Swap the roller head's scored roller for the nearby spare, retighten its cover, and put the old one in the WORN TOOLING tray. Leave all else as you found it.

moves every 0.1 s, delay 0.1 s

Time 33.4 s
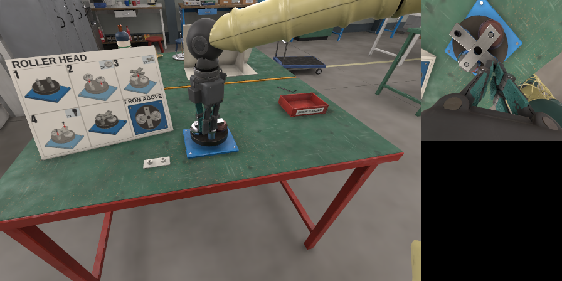C540 R499586369500600501569500427008e606496325

R505501498499445500500e517526512
R505501499499446500500e515525511
R505501500499447500500e514524510
R505501502500447501500e513525510
R505501503500446501500e512524509
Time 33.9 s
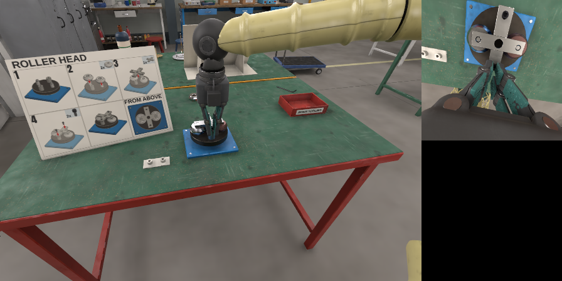C540 R502586367500600500598500520008e615510331

R504501503500454500500e508520508
R501501502500476500500e503510504
R499501501500493500500
hold
hold
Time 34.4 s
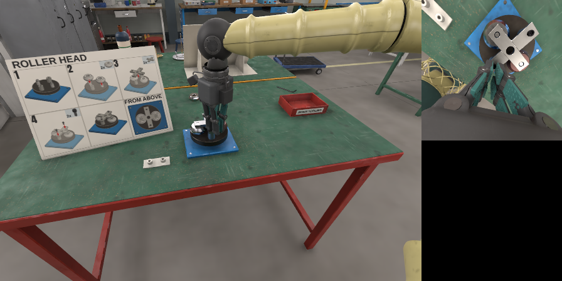C540 R504586368500600500575500566008e619517333

R498501500500500500514
R498501500500500500511
hold
hold
R499499500500508500500
R496500499500528500500
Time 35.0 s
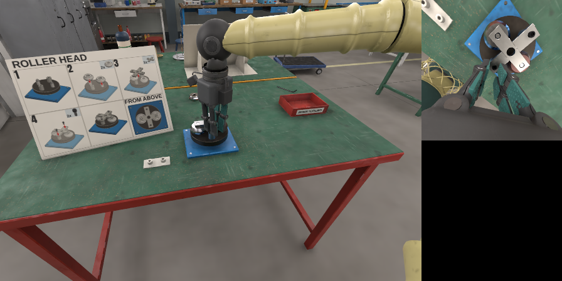C540 R504586368500600500575500566019e618517334

R494500497500545500500e492483494
R493499497500551500500e491481493
R494499499500553500500e489479492
R493499501500553500500e487477491
R493499502500553500500e485476490
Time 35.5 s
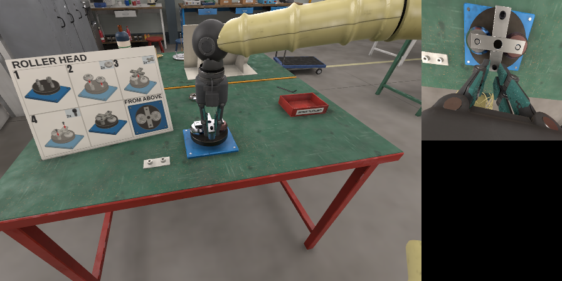C540 R501586368500600500600500493019e614508330

R494500503500554500500e484475489
R494500504500555500500e483475488
R495499505500555500500e482475487
R497499506501557500500e481474485
R499499506501557500500e480473483
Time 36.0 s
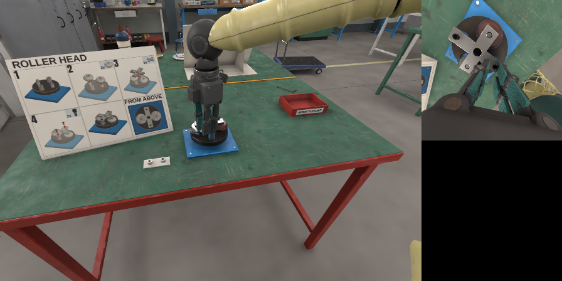C540 R498586370500600499545500411019e604495324

R500499507500557500500e477473483
R501500507500557500500e476474482
R502500506500557500500e475474480
R504499505500557500500e473473478
R506498505500557500500e471473476
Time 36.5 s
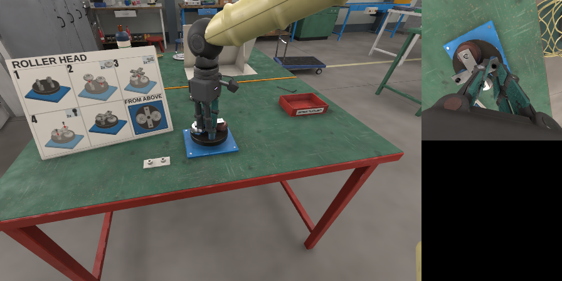C540 R498586373500600500442500419019e592480315

R507499503500558499500e469474474
R507499502500557499500e467476474
R506499500500556500500e464476473
R507500498501557500500e461477471
R507500496500558499500e458479470
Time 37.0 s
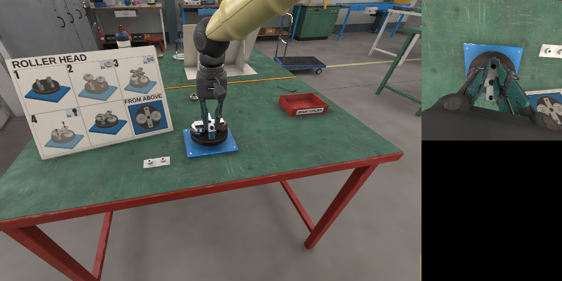C540 R502586375500600500401500514019e574467301

R506499495500557499500e455483471
R504500495500556500500
R503500494500556500500
R502499495500540500500
R500499498500516499500
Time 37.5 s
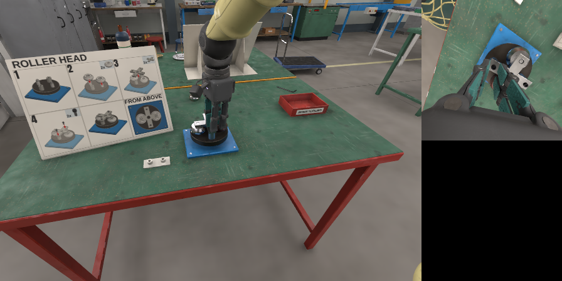C540 R505586372500600500467500594019e549457286

R501500500
hold
hold
hold
R500500500500500500481
